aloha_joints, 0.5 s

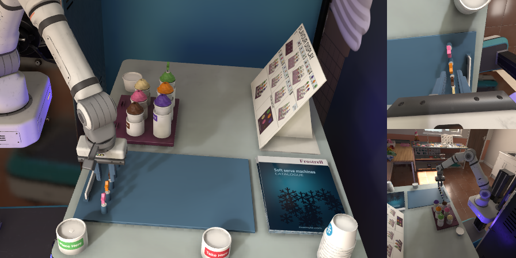R joints 52 34 98 9 56 -140, 403 -400 92, 2 18 -98, -99 14 0, 24. Torso joints 501. Camera 496 -1275 853, 11 81 -57, 99 -10 6
[0.915, 0.592, 1.714, 0.154, 0.969, -2.440, 0.22, 0.501]

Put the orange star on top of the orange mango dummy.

[0.914, 0.642, 1.727, 0.162, 0.906, -2.452, 0.22, 0.501]
